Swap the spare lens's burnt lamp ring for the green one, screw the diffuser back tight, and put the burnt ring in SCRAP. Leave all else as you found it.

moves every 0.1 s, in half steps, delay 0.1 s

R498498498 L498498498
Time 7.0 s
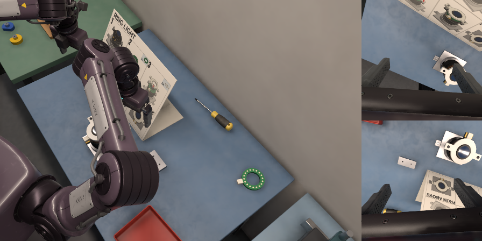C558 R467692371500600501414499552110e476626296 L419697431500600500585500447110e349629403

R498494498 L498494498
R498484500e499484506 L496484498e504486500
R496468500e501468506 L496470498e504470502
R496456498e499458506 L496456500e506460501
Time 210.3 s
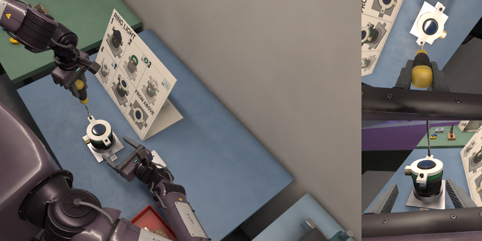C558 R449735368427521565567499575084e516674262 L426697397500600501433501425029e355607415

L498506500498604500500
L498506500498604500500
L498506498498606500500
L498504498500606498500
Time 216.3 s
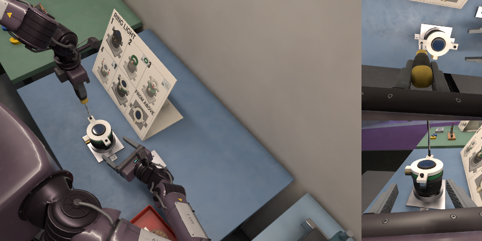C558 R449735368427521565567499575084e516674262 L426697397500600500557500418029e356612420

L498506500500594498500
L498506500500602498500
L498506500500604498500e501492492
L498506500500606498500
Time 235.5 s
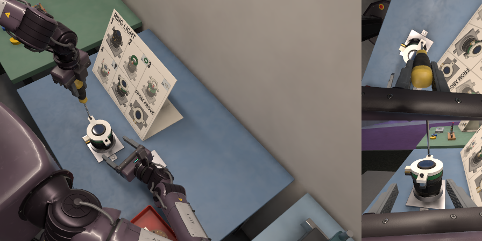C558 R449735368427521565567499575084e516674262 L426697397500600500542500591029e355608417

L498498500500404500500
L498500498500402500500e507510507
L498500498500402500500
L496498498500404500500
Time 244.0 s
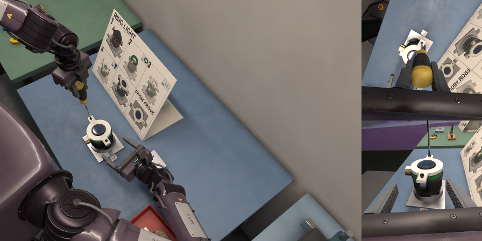C558 R449735368427521565567499575084e516674262 L426698397500600500551500586029e355607416

L496494500500500498500
L496488500500496500500
L498486498500486500500
L498490496502474500500
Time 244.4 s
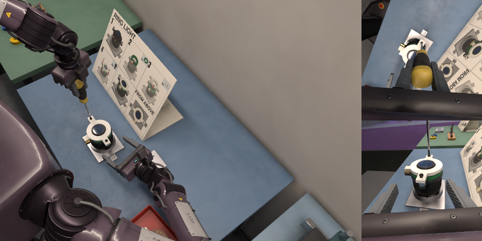C558 R449735369427521565567499575084e516674262 L426697398500600499548501588029e354608416

L498492496500450500500
L501492494500428500500
L505492488500414500500e510502503
L506492484500406500500e514500501
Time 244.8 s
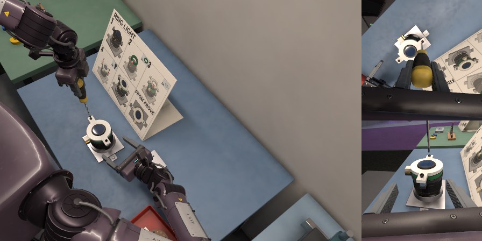C558 R449735368427521565567499575084e516674262 L427695397500600500507500600029e355608417

L510488479500404500500e518500502
L513488473500402500500e524500502
L515490471500402500500e530500501
L517492470500404500500e532500501
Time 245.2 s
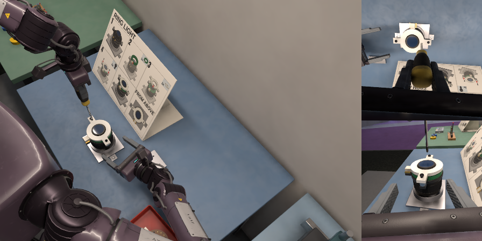C558 R449735368427521565567499575084e516674262 L430693392500600500438500579029e359608417

L517494470500404500500e529488489
L517496470500402500500e528484485
L517498468500402500500e533494493
L517500468500402498500e536504502
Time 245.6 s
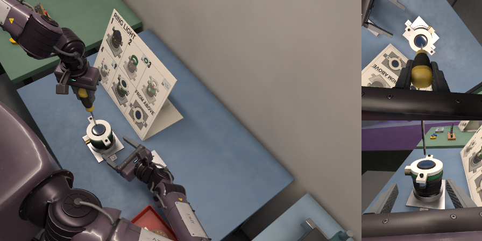C558 R449735368427521565567499575084e516674262 L434692385500600500400500508029e367606415

L519500472500402498500e538508502
L517500474498402500500e536508500
L517502474498402500500e531500493
L514504477500402500500e527494489
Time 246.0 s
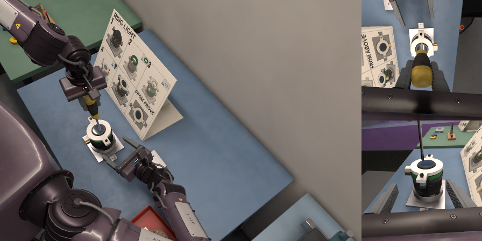C558 R449735368427521565567499575084e516674262 L439692379500600500421500438029e374607414

L512504479500404500500e527500495
L508506483500404500500e526510503
L505508490500408500500e521516508
L503508494498418498500e517516508
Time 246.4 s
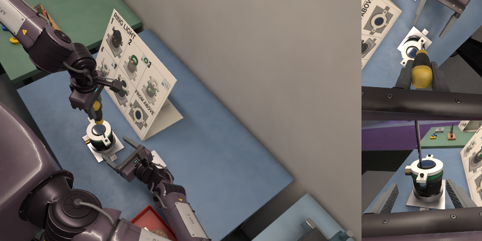C558 R449735368427521565567499575084e516674262 L441694375500600501474500404029e378607414

L500504496498440498500
L496500498500462500500
L494500499500482500500
L496502500
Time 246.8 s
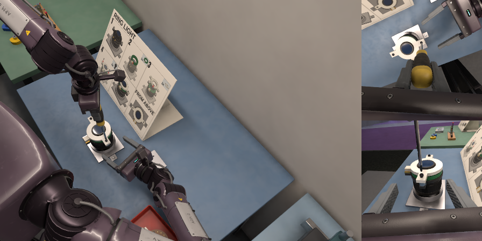C558 R449735368427521565567499575084e516674262 L442695374500600500513500401029e381610415

L496502500500500500500
L496500500
hold
hold
L496502502
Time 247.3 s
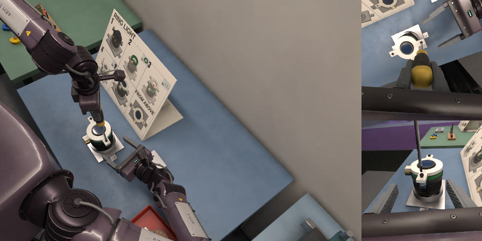C558 R449735368427521565567499575084e516674262 L442695374500600500514500401029e381610416

L496504502
L496506502
L496508500
L496508500
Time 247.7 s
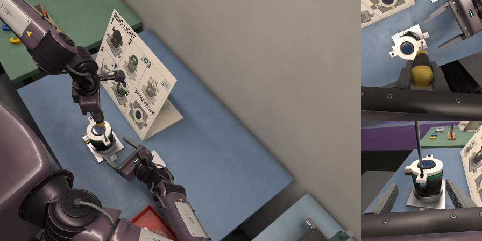C558 R449735368427521565567499575084e516674262 L442697375500600500514500401029e381611416

L496506500
L496506500
hold
L496506500
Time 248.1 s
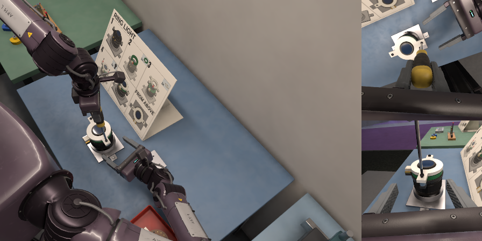C558 R449735368427521565567499575084e516674262 L442697375500600500514500401029e381611416

hold
L496506500500504500500
L496506500500522500500
L496506502500544500500
L496506502500572500500e495490491
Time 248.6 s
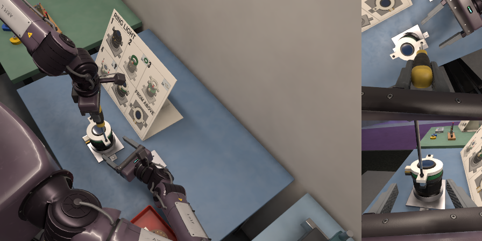C558 R449735368427521565567499575084e516674263 L442697375500600500502500400029e381611416

L496504500500592500500
L496504500500602500500
L496504500500604500500e495484487
L496504500500606500500
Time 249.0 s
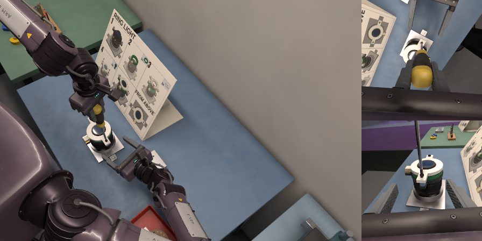C558 R449735368427521565567499575084e516674262 L442697375500600500431500428029e380607413

L496504500500604498500
L496504500500604498500e495486487
L496506500500604500500
L496506500500604500500
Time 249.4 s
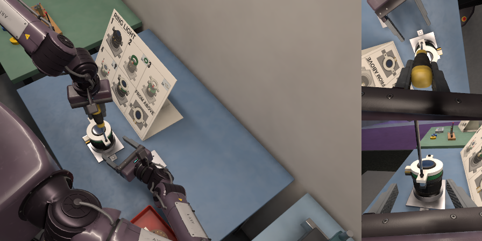C558 R449735368427521565567499575084e516674262 L442697375500600500401500488029e378605411

L496506500500606500500e496484483
L496506500500606500500
L494506499500604498500
L494504499500604498500e494484479
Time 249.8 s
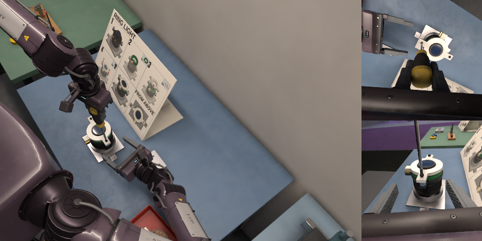C558 R449735368427521565567499575084e516674262 L442697375500600500421500562029e377601407

L496504500500606500500
L496504498502606500500
L496504498502604500500
L496504500500604500500e498486478
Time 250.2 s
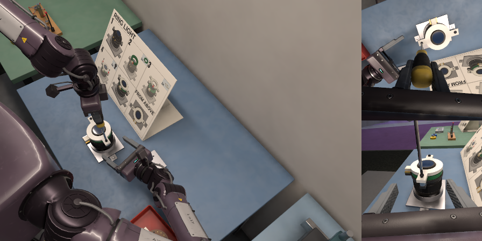C558 R449735368427521565567499575084e516674262 L442697375500600500498500600029e376597402

L496504502500604500500
L496504502500606500500
L496504500500604500500e504498498
L496504500500604500500
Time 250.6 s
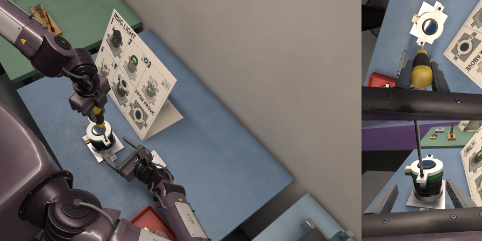C558 R449735368427521565567499575084e516674262 L442697375500600500562500579029e374594399

L496504500500602500500e504504504
L494504499500582500500
L496504500500560500500
L496504500500532500500
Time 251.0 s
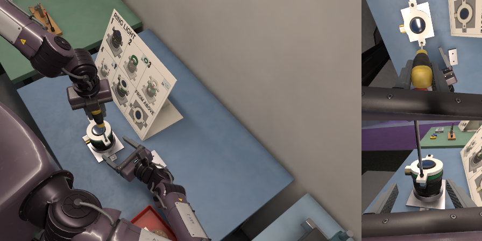C558 R449735368427521565567499575084e516674262 L442697374500600500597500524029e374594399

L496504500500512500500
hold
hold
L496502500
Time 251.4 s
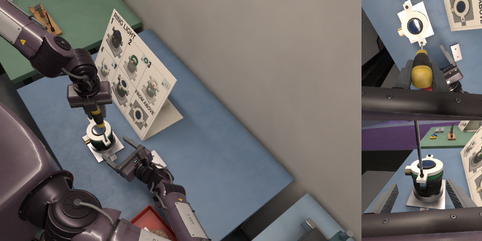C558 R449735368427521565567499575084e516674262 L442697374500600500599500514029e374594398

L496498500
L496492500
L496488500500498500500
L496490500500490500500
L496496500500476500500
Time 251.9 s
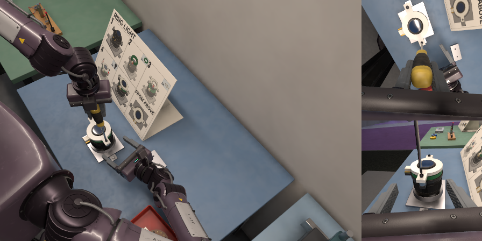C558 R449735368427521565567499575084e516674262 L442696374500600500599500517029e373594398

L498498500500442500500
L498498500500410500500
L498500500500396500500
L496498500500394498500
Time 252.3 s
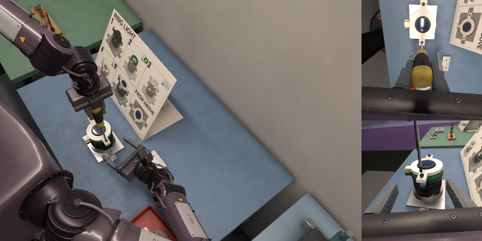C558 R449735368427521565567499575084e516674262 L442696374500600500579500562029e374596401

L496498500500392498500e506514519
L496498500500392500500
L496500500500392500500
L498500500500392500500e510516517
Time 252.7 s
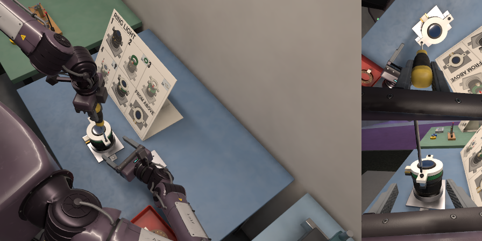C558 R449735368427521565567499575084e516674262 L442696375500600500509500600029e376599406

L498500500500392500500
L496498500500394500500
L496498500500392500500e509516515
L498500500500392500500
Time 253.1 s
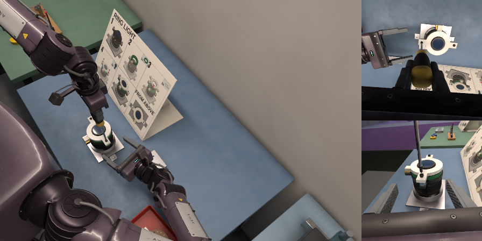C558 R449735368427521565567499575084e516674262 L442696375500600500434500575029e377603410

L498500500500392500500
L496498500500392500500e507516513
L496498500500394500500
L496498500500394500500e507514511
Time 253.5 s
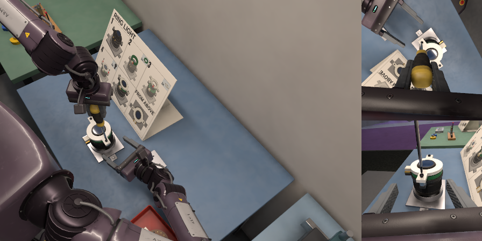C558 R449736368427521565567499575084e516674262 L442696375500600500400500502029e379607413

L496498500500392500500e505508509
L496498500500392500500e500496498
L496500498500392500500e500498500
L496500498500392500500
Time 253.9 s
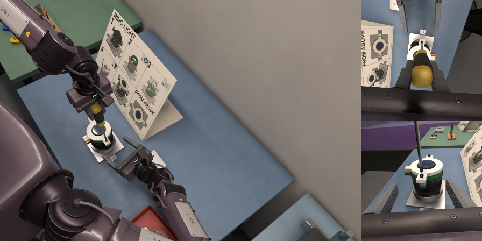C558 R449735368427521565567499575084e516674262 L442696375500600500430500429029e380608414

L496498500500392500500e500500500
L498498500500398500500e496494496
L496498500500424498500
L496498498500454498500
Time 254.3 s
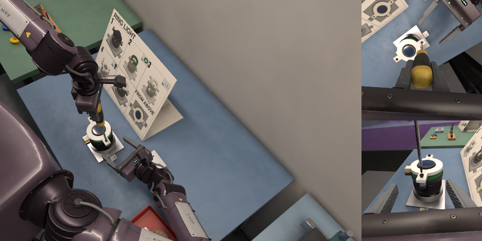C558 R449735368427521565567499575084e516674262 L442696375500600500500500400029e380608414

L496504500498478500500
L496510500
L496510502500500500500
L496506500
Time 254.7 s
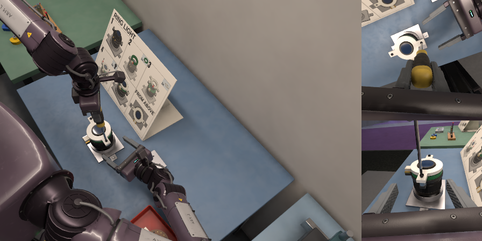C558 R449735368427521565567499575084e516674262 L442697375500600500514500401029e380610415

hold
L496504500
hold
hold
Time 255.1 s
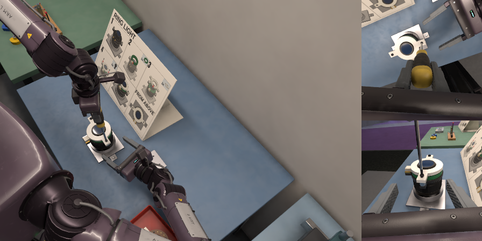C558 R449735368427521565567499575084e516674262 L442697375500600500514500401029e381610415

L496504500500522500500e500494496
L496504500500548500500
L496504500500574500500
L496504500500594500500e495486489
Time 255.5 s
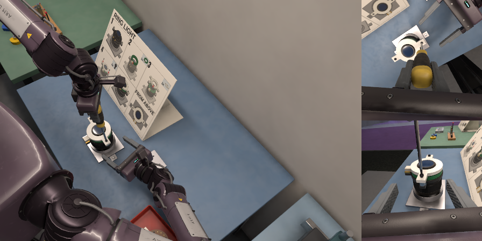C558 R449735368427521565567499575084e516674262 L442697375500600500482500402029e380609414

L496504500500602500500
L496504500500604500500
L496504500500606500500e495484485
L496504500500606500500
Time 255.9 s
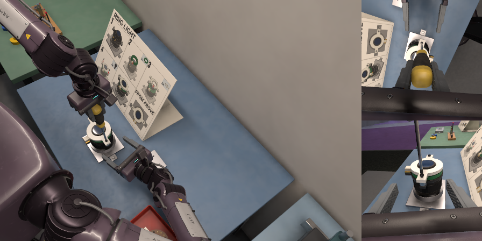C558 R449735368427521565567499575084e516674262 L442697375500600500418500442029e379605411

L496504498500606500500
L496504498500606500500e498486484
L496504500500604500500
L496504500500604500500e496484483
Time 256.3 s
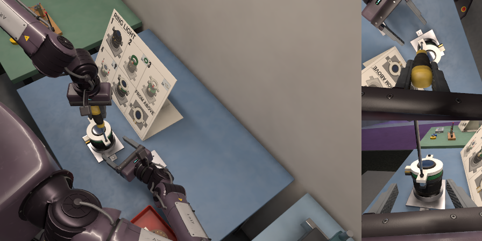C558 R449736368427521565567499575084e516674262 L442697375500600500400500507029e378602409

L496504500500606500500
L496504500500606500500e496486481
L496506500500606500500
L496506500500606500500e498484480
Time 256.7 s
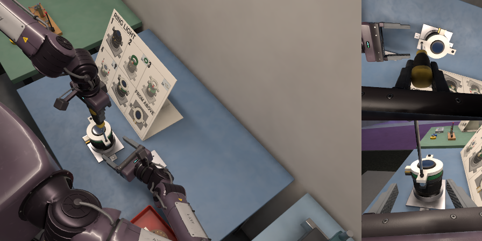C558 R449735368427521565567499575084e516674262 L442697375500600500443500582029e376598404

L496506500500604500500
L496506500500604500500
L496504500500606500500e496486479
L496504502500606500500e499496494
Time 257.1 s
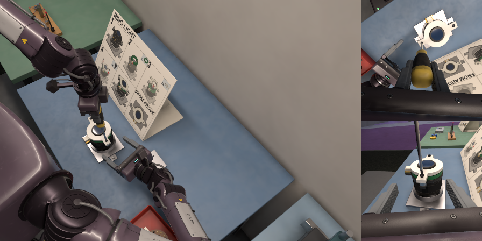C558 R449735368427521565567499575084e516674262 L442697375500600500507500600029e375595400

L496504502500604500500
L496504502500604500500
L494504501500606498500e504502502
L494504499500602498500
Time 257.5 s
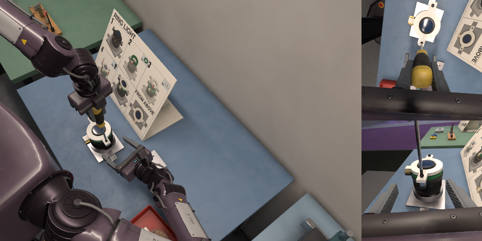C558 R449735368427521565567499575084e516674262 L442697374500600500582500557029e374594399

L496504502500584500500
L498504502500560500500e509508507
L498504500500532500500
L498504500500512500500
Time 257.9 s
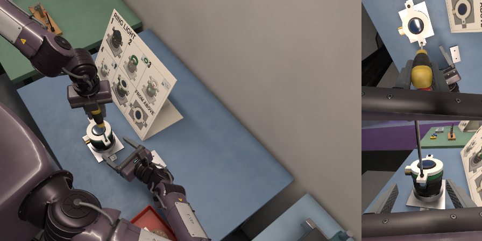C558 R449735368427521565567499575084e516674262 L442697375500600500599500515029e375595399

hold
hold
L496500500
L496496500
L496490500
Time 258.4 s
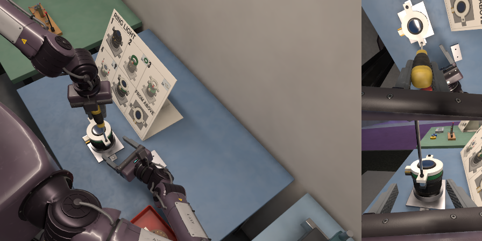C558 R449735368427521565567499575084e516674262 L442697374500600500599500514029e375595399

L496486500500498500500
L496490500500490500500
L496496500500478500500
L498500500500444500500
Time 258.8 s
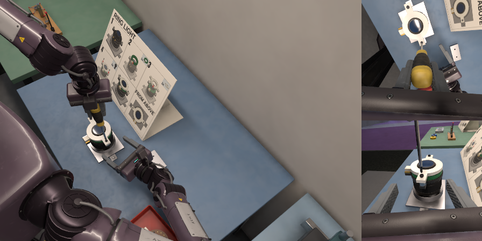C558 R449735368427521565567499575084e516674262 L442696375500600500598500517029e374594399

L498500500500410500500
L498500500500396500500
L496500500500392500500
L496498500500392500500e506516517
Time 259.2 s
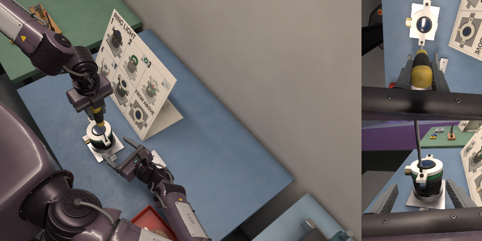C558 R449735368427521565567499575084e516674262 L442696375500600499572501569029e375597403

L496498500502392498500
L496498498502392500500
L496500498500392500500e510516517
L498500500500394500500
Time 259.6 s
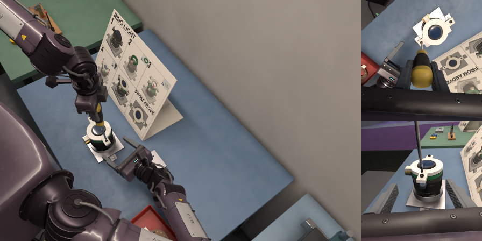C558 R449735368427521565567499575084e516674262 L442696375500600500499500600029e377601408

L496500502500392500500
L496498500500392498500e506516517
L496498500500392500500
L496498498500392500500e509514513
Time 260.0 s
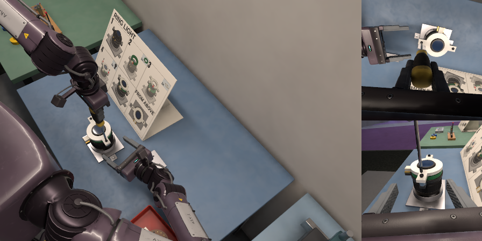C558 R449735368427521565567499575084e516674262 L442696375501600500426500567029e378605411

L498498500500392500500
L496498500500392500500
L496500500500392500500e507514511
L496500500500392500500e498496498
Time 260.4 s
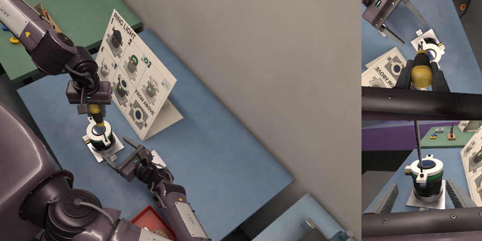C558 R449735368427521565567499575084e516674262 L442696375500600500400500492029e380609414

R496498500 L496500500500394500500e498494496
L496498500500392500500
L496498500500392500500e502504502
L498500500500392500500e498494496
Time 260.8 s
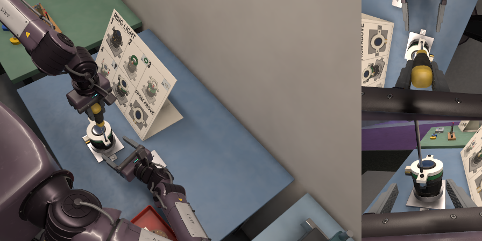C558 R449735368427521565567499575084e516674262 L442696375500600500438500422029e380609415

L498500500500398500500
L496498500500424500500
L496498500500454498500e501506506
L496504500500480498500
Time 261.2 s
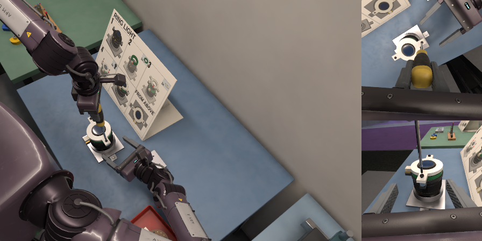C558 R449735368427521565567499575084e516674262 L442696375499600500508500400029e380610415

L496508498500494500500
L496510498
L498508498
hold
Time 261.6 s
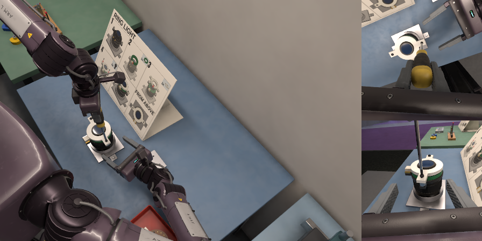C558 R449735368427521565567499575084e516674262 L442697374500600500514501401029e382610415

hold
hold
L498504502498522500500
L498504502498548500500
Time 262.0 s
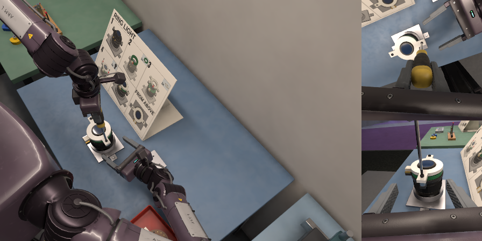C558 R449735368427521565567499575084e516674262 L442697375499600500508500400029e382610415

L496504500500574498500e495490491
L496504500500594498500
L498506500500602498500e495486487
L498506500500606500500
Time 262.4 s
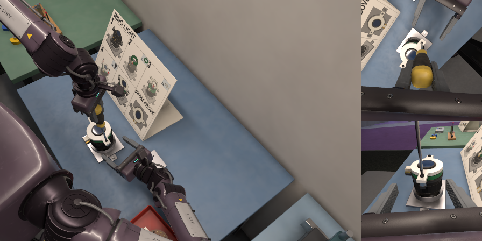C558 R449735368427521565567499575084e516674262 L442697375500600500455500411029e380608414

L498506500500606500500
L496506500500606498500e493486487
L496506502500604498500
L496506500500606498500e495484485
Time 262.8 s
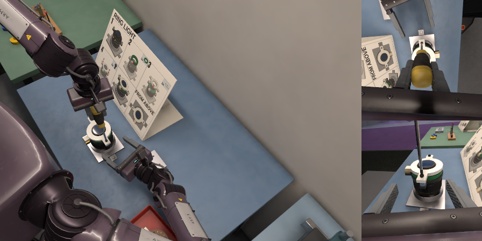C558 R449735368427521565567499575084e516674262 L442698375500600500405500469029e379605411

L498506500500606500500
L498506500500606500500
L496504500500604498500e494486481
L496504500500604498500
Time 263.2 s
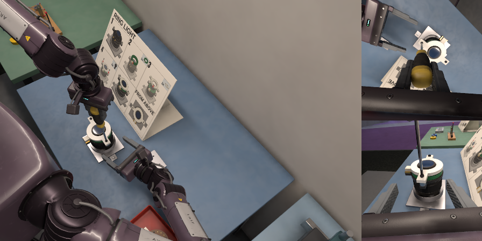C558 R449735368427521565567499575084e516674263 L442698375500600500411500545029e378601408

L496506500500606498500
L496506500500606498500e496484479
L496506500500606500500
L498504500500604500500
